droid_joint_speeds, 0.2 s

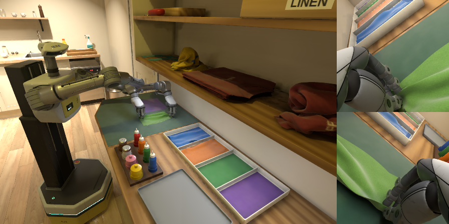R joints 111 7 -104 71 -90 92 -44, 572 102 28, 3 -4 -100, 58 -81 5, 0, tips 18 45 134, 25 60 136, 7 58 135, -11 47 60. L joints 59 35 -34 74 73 -72 -22, 788 163 16, 1 -2 -100, -54 84 -3, 0, tips 18 -44 133, 26 -59 135, 6 -57 134, -11 -46 60. Torso joints 581. Base. Camera 796 -1111 699, -2 89 -46, 100 3 2

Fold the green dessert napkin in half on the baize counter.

[0.00, 0.00, 0.00, 0.01, 0.00, 0.00, 0.00, 1.00, 0.000, 0.000, 0.000, 0.000, 0.000, 0.000, 0.000, 0.000, 0.000, 0.000, 0.000, 0.000, 0.01, 0.02, 0.01, 0.04, 0.01, -0.03, 0.03, 1.00, 0.000, 0.000, 0.000, 0.000, 0.000, 0.000, 0.000, 0.000, 0.000, 0.000, 0.000, 0.000, 0.000, 0.000, 0.000, 0.00]
